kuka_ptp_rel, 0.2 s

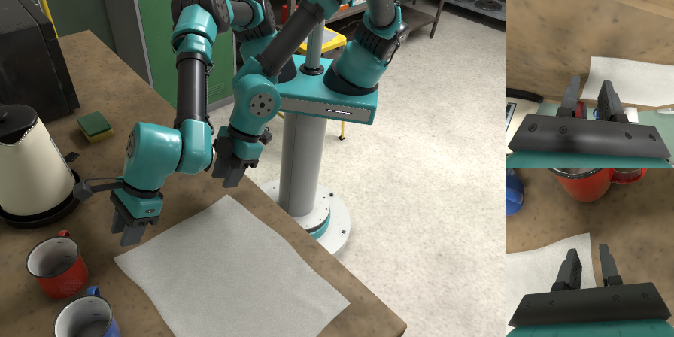R joints -7 63 56 -51 51 -110, 896 -232 54, 38 -27 -88, -59 -81 -1, 29. L joints -28 50 96 -44 19 28, 704 -90 60, 39 -27 -88, 59 81 1, 30. Camera 1312 131 679, -71 -19 -68, -26 97 0

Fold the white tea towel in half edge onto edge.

R: PTP_REL {A1 0.74, A2 2.55, A3 -3.55, A4 0.59, A5 0.13, A6 -1.52}
L: PTP_REL {A1 0.86, A2 1.73, A3 0.19, A4 -5.42, A5 -1.76, A6 4.62}
